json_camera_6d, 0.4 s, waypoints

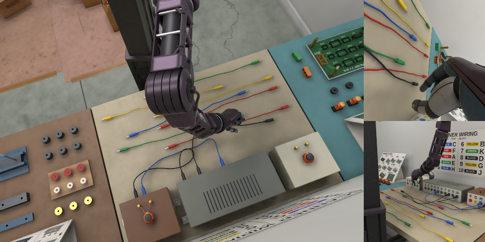R 196 20 910, 60 51 62, 41 -86 30, 8, tips 12 25 104, 13 54 105, 5 37 62, -8 33 56, -18 33 50. Base. Camera 965, -5 -36 -93
{"arm": {"position": [0.196, 0.020, 0.910], "rotation": [-0.687, -0.073, 0.723, 0.410, -0.860, 0.304], "gripper": 0.008, "thumb": [0.012, 0.025, 0.104], "index": [0.013, 0.054, 0.105], "middle": [0.005, 0.037, 0.062], "ring": [-0.008, 0.033, 0.056], "little": [-0.018, 0.033, 0.050]}, "base": [0.000, 0.000, 0.000]}

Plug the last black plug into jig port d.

{"arm": {"position": [0.196, 0.019, 0.910], "rotation": [-0.687, -0.072, 0.724, 0.411, -0.860, 0.304], "gripper": 0.009, "thumb": [0.013, 0.025, 0.104], "index": [0.013, 0.054, 0.105], "middle": [0.005, 0.037, 0.062], "ring": [-0.008, 0.033, 0.056], "little": [-0.018, 0.033, 0.050]}, "base": [0.035, 0.018, 0.142]}
